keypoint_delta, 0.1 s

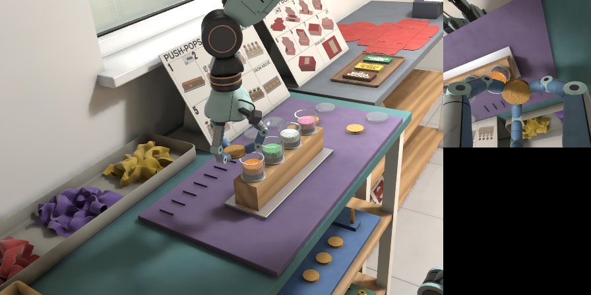R -27 492 858, -1 100 0, -100 -1 -4, 38, tips 0 -30 132, 25 14 133, -20 11 133. Base. Camera 651, -5 48 87, 99 10 0

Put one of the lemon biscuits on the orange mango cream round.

R526500521486500499517500500t500509496i489492494m511493494 B500500500
